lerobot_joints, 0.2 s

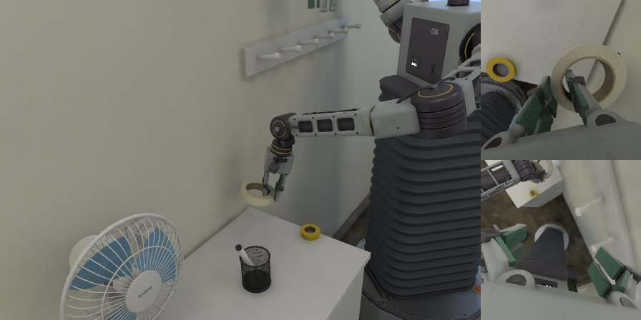R joints 148 20 -112 87 142 -96 59, 462 -20 646, 0 0 -100, 0 -100 0, 112. L joints 77 37 -96 82 73 -65 131, 676 175 133, 22 -5 -97, 96 -14 23, 25. Torso joints 390. Camera 859 1197 779, -8 -89 -45, -99 12 -7
{"right_j1.pos": 147.6, "right_j2.pos": 20.0, "right_j3.pos": -112.5, "right_j4.pos": 87.3, "right_j5.pos": 142.3, "right_j6.pos": -95.5, "right_j7.pos": 58.9, "right_grip.pos": 100, "left_j1.pos": 77.4, "left_j2.pos": 37.2, "left_j3.pos": -95.7, "left_j4.pos": 82.3, "left_j5.pos": 73.1, "left_j6.pos": -64.8, "left_j7.pos": 131.2, "left_grip.pos": 22, "t1.pos": 390.3}

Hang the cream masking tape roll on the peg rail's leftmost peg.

{"right_j1.pos": 147.6, "right_j2.pos": 19.9, "right_j3.pos": -112.5, "right_j4.pos": 87.3, "right_j5.pos": 142.3, "right_j6.pos": -95.5, "right_j7.pos": 58.9, "right_grip.pos": 100, "left_j1.pos": 78.3, "left_j2.pos": 42.8, "left_j3.pos": -95.7, "left_j4.pos": 92.8, "left_j5.pos": 66.5, "left_j6.pos": -61.1, "left_j7.pos": 133.6, "left_grip.pos": 0, "t1.pos": 390.5}
